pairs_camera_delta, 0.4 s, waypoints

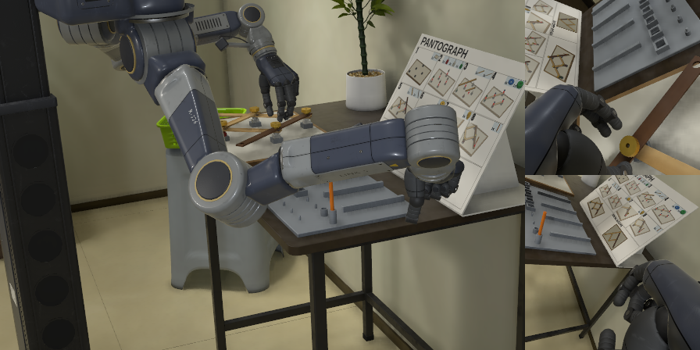R 233 52 1322, -2 80 59, 32 -56 77, 16, tips 18 25 107, 17 69 107, 6 43 74, -10 40 66, -22 39 60. L 34 -147 2084, 6 94 33, -56 -24 79, 36, tips 15 -21 124, 24 -72 126, 6 -72 125, -10 -40 66, -21 -39 60. Base. Camera 629, -6 -94 -33

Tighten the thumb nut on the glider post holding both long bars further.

R: position x=+0 y=+0 z=+0 grip=+1 thumb thumb_x=+0 thumb_y=+0 thumb_z=+0 index index_x=+0 index_y=+0 index_z=+1 middle middle_x=+0 middle_y=+0 middle_z=+0 ring ring_x=+0 ring_y=+0 ring_z=-1 little little_x=+0 little_y=+1 little_z=+0 | L: position x=+10 y=-14 z=+11 rotation rx=-1.5 ry=-23.2 rz=-8.4 grip=+1 thumb thumb_x=+0 thumb_y=+1 thumb_z=+1 index index_x=+0 index_y=+0 index_z=+0 middle middle_x=+1 middle_y=-2 middle_z=+1 ring ring_x=+0 ring_y=+0 ring_z=+0 little little_x=+0 little_y=+0 little_z=+0 | base forward=+0 left=+0 turn_left=+0.0
